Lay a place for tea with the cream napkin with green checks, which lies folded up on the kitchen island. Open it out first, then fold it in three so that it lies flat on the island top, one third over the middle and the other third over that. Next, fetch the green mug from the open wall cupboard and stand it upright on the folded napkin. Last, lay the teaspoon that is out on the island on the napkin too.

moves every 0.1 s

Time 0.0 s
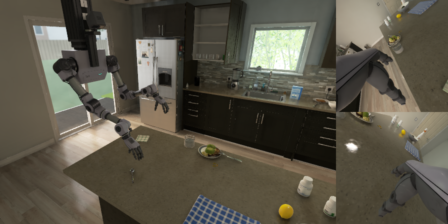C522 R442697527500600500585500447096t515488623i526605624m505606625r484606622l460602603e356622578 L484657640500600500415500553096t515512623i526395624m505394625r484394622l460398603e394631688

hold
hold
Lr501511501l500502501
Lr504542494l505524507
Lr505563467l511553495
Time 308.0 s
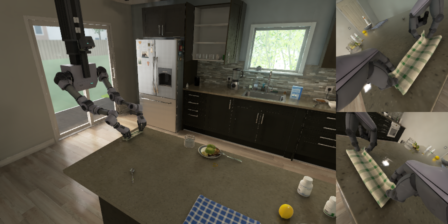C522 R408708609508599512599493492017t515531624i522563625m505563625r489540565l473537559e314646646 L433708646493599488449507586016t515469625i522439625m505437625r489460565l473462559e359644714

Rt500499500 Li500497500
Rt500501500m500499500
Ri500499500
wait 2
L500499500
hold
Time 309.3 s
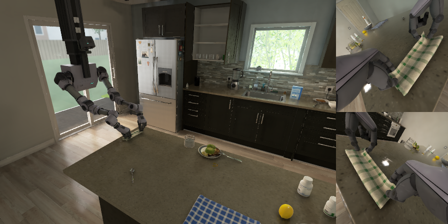C522 R409708608508599512599493492016t515531624i522562625m505562625r489540566l473537560e315646646 L434708645493599488449507586016t515469624i522437625m505438625r489460566l473462560e359644714

B508500500
B509500500
B510500500
B510500500
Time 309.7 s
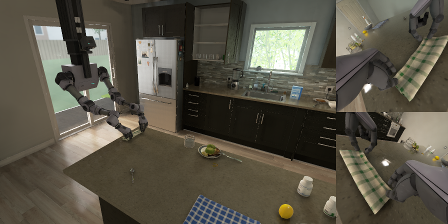C522 R412708606508599512599493492016t515531624i522562625m505562625r489540566l473537560e318646644 L437708643493599488449507586016t515469624i522437625m505438625r489460566l473462560e362644712

B510500500
B508500500
B506500500
B505500500
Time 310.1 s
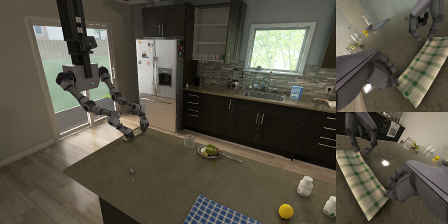C522 R415708604508599512599493492016t515531624i522562625m505562625r489540566l473537560e321646642 L440708641493599488449507586016t515469624i522437625m505438625r489460566l473462560e366644710

hold
hold
hold
hold
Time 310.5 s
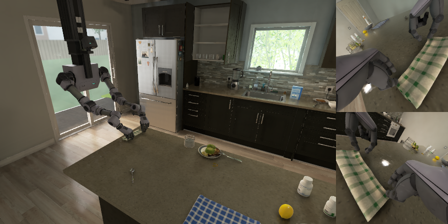C522 R415708604508599512599493492016t515531624i522562625m505562625r489540566l473537560e322646641 L440708641493599488449507586016t515469624i522437625m505438625r489460566l473462560e366644709

hold
R500493500t500498500i500502500m500502500 L500493500t500502500i500499500m500498500
R499488501500499500500t500495500i501505500m500505500 L498488500500501500500t500505500i500495500m500495500
R497488506499494500500t500492500i501509500m500508500 L493488500501506499500t500508500i501492500m500491500
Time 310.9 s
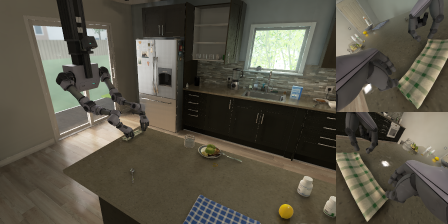C522 R415705604508599512600493494022t515528624i522565625m505566625r489540566l473537560e321647642 L440705641493599488451507587023t515472624i522434625m505434625r489460566l473462560e365645710

R494492511498488501500t500492500i501508500m500507500 L487492500502512498500t500507500i501493500
R492496516498485501500t500495500m500505500 L482496500502515498500
R492499517497483501500 L480499499502517498500
R492501518497482501500 L479501500502518498500
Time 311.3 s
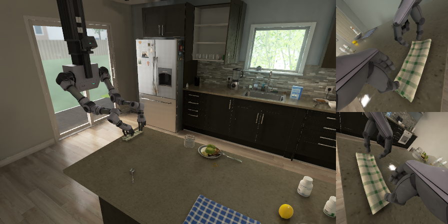C522 R412703611504600509598494517035t515522624i523572625m505572625r489540566l473537560e320649644 L432703641495600492472506596034t515478624i523429625m505429625r489460566l473462560e362647710

R492501517497482501500 L480501500502518499500
R491501517497483501500 L480501500502518499500
R491502516498483501500 L481501500502517498500
R493506513498487501500 L485505501502513498500
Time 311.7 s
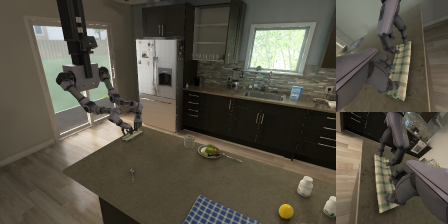C522 R408704618502600505591496541035t515522624i523572625m505572625r489540566l473537560e319649646 L423704641496600497498503600034t515478624i523429625m505428625r489460566l473462560e360648709

R495509509499491501500 L489508500501509499500
R498511505 L494511500
R500511501500499500500 L498513500
R500510500 L500511500
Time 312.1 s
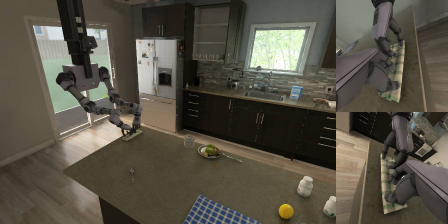C522 R407709620501600504588497547035t515522624i523572625m505572625r489540566l473537560e320649646 L421709641496600497503503600034t515478624i523429625m505428625r489460566l473462560e360648709

R500508500 L501507500
hold
L500501500
L500500500500501500500
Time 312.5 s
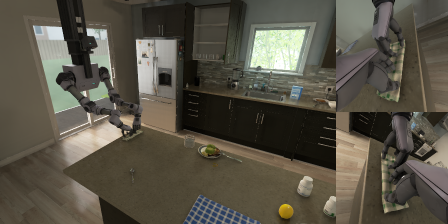C522 R407710620501600504589497546035t515522624i523572625m505572625r489540566l473537560e320649646 L421710641497600497503503600034t515478624i523429625m505428625r489460566l473462560e361648709

hold
hold
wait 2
L500500500
R500501500 L500501500
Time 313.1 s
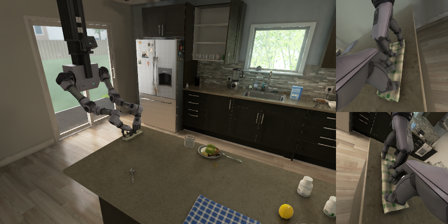C522 R407710620501600504589497546035t515522624i523572625m505572625r489540566l473537560e320649646 L421710641496600497504503600034t515478624i523429625m505428625r489460566l473462560e361648709

R500502500
L500501500
R500501500 L500502500
R500502500
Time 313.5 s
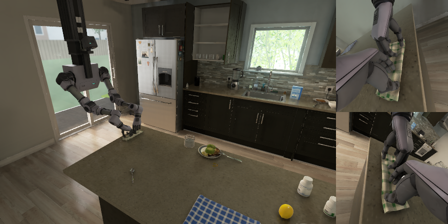C522 R407711620501600504589497546035t515522624i523572625m505572625r489540566l473537560e320649646 L421711641496600497504503600034t515478624i523429625m505429625r489460566l473462560e361648709

hold
hold
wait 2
R498501498 L501501502
R496501495 L503502505
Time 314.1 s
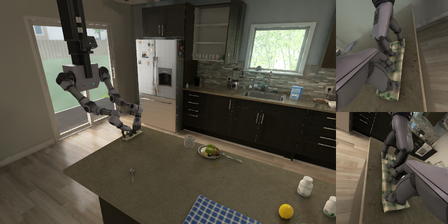C522 R407711619501600504589497546035t515522624i523572625m505572625r489540566l473537560e320649645 L422711642496600497504503600034t515478624i523429625m505428625r489460566l473462560e361648709

R494501492 L505502508
R494502490 L506502510
R494502491t500498500 L506502510t500501500
R494501491 L505502510
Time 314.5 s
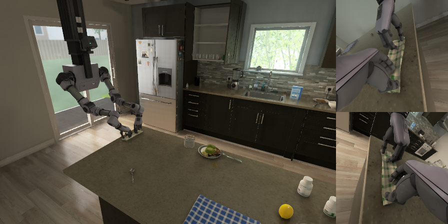C522 R404711615501600504589497546032t516525624i523572625m505572625r489540566l473537560e318650643 L424711645496600497504503600033t516476624i523428625m505428626r489460566l473462560e362648711

R494502492t499495500 L504502509t499503501
Rt499495501 L503502506501499500500t499504501
R499501499500499500500t499495501 Lt499505501
Rt498495501
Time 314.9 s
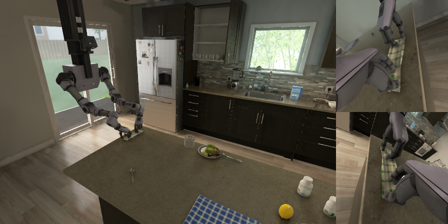C522 R403711613501600504588497547034t516523624i523572625m505572625r489540566l473537560e318650642 L425711647496600498503503600032t516475624i523428625m505428625r489460566l473462560e363649712

Rt498495501 Lt498507501
R499497501t499498500 L500498502
R499489501 L499490501t499505500
R500482501t500501500 L499483500500501500500t500501500
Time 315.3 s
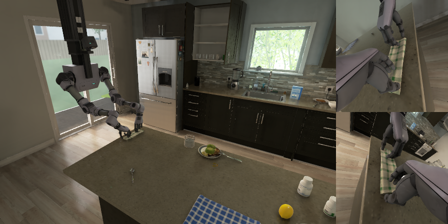C522 R403710614501600504588497547038t514520625i523572625m505572625r489540566l473537560e317650642 L425710648496600498503502600038t514481625i523428625m505428625r489460566l473462560e363649712

R501478500t501502500 L500479499t501498500
R501483500 L500483500t501497500
R501491500 L500492500
R500498500
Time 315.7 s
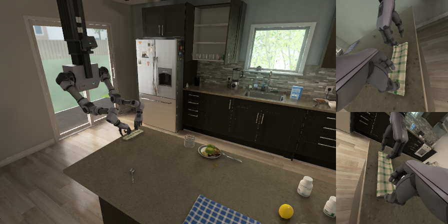C522 R403703614501600504588497547036t515521625i523572625m505572625r489540566l473537560e317651643 L425703647497600498504502600036t515479625i523428625m505428625r489460566l473462560e362650712

hold
hold
R498493497 L503489505
R495484492500501500500 L505479512
R491478487500501499500 L503477525499498500500
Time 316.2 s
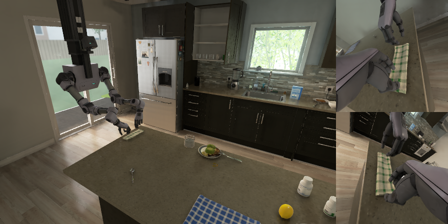C522 R402700612501600504588497547036t515521625i523572625m505572625r489540566l473537560e317651643 L426699650497600498504502600036t515479625i523428625m505428625r489460566l473462560e362650713

R486476484501502498500 L497481537499497500500
R481478482502504496500 L490488545499496500500
R479482480502506493500 L488494547499496500500
R477484478502507492500 L487496547499495500500
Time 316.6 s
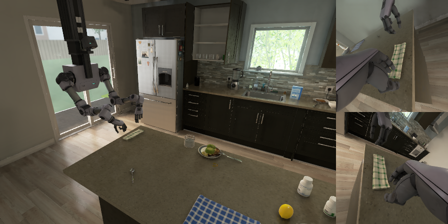C522 R395690604508600505591491541036t515521625i523572625m505572625r489540566l473537560e309656639 L423693667498600496498504600036t515479625i523428625m505428625r489460566l473462560e356660726

R476484478502507492500 L486496548499495500500
R477484478502506493500 L486496547499495500500
R477483477502507492500 L487496549500495500500
R477484479502507492500 L487497547499496500500
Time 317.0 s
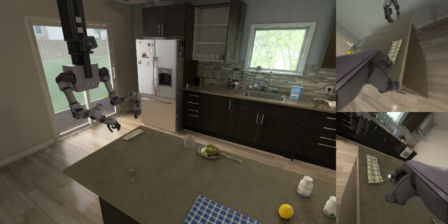C522 R386683595520598507592479532036t515521625i523572625m505572625r489540566l473537560e295661632 L418691688500600494491505599036t515479625i523428625m505428625r489460566l473462560e349668746

R476485479502507492500 L487497548499496500500
R477485479503506492500 L487496548499495500500
R477484478503507492500 L487496548499495500500
R477483477502507492500 L487496548499495500500
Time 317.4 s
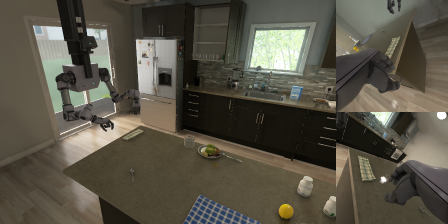C522 R376675586532594507592467521036t515521625i523572625m505572625r489540566l473537560e279662622 L412689708501600493484507598035t515479625i523428625m505428625r489460566l473462560e345668776

R478485479502506492500 L488496546499495500500
R481487483501505493500 L490496538499496500500
R487492488501504496500 L492498526499498500500
R494496493501502498500 L496499514
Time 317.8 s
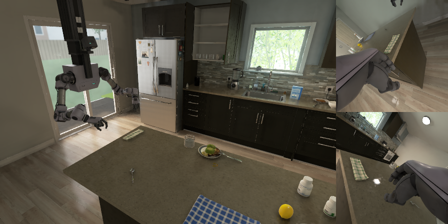C522 R369670579541591506590459514036t515521625i523572625m505572625r489540566l473537560e265660615 L407687724502600492478508597035t515479625i523428625m505428625r489460566l473462560e345653806

R498498497500501499500
hold
L501500500500499500500
hold
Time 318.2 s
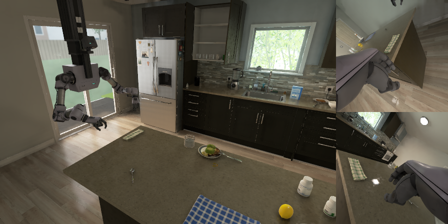C522 R368669578542591506590458513036t515521625i523572625m505572625r489540566l473537560e263660614 L407687725502600492478509597035t515479625i523428625m505428625r489460566l473462560e345650809

L500500500500500500500
hold
R500496500e500495500 L500496500e500496500
R500488500e500487500 L500488500e500488500
R500479500e500480499 L500479500e501480500
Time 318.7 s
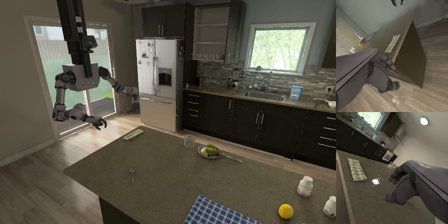C522 R368667578542591506590458513036t515521625i523572625m505572625r489540566l473537560e263657614 L407685725502600492478509597035t515479625i523428625m505428625r489460566l473462560e345648809

R500474500e500477498 L500474500e502475502
R500475500e500478499 L500475500e502476502
R500476500e500478499 L500476500e502477502
R500478500e500478500 L500478500e500479500
